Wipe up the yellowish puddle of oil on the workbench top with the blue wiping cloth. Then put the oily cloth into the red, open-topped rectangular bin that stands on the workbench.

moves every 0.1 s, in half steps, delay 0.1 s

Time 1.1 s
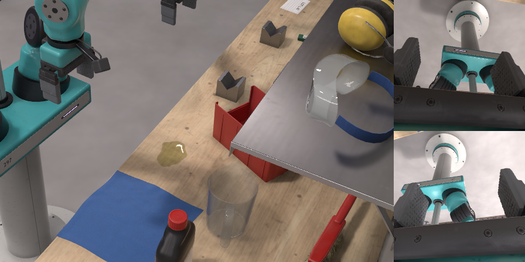C541 R451687500501600500451500413094 L505704605499600500450500413094

hold
R507516500 L503500513
R516544498 L507500532
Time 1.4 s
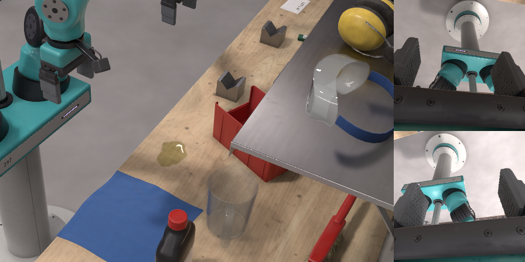C541 R451687500501600500451500413094 L505704606499600500450500413094

R526570498 L513500553
R532586496 L517500568
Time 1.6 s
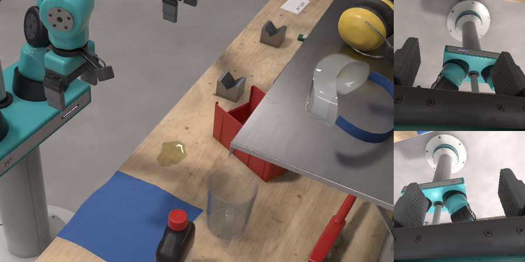C541 R453693499501600500451500413094 L506704610499600500450500413094

R538596496500498500500 L517500575
R538598496 L516500571
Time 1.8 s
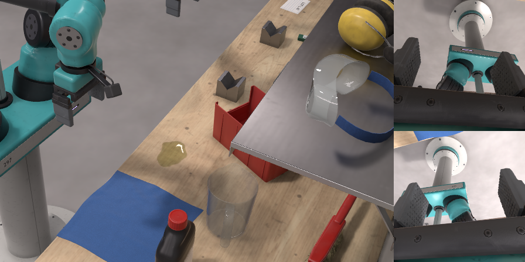C541 R456701499500600500451500413094 L508704616499600500450500413094

R538598496 L513500560
R536596498 L511500547
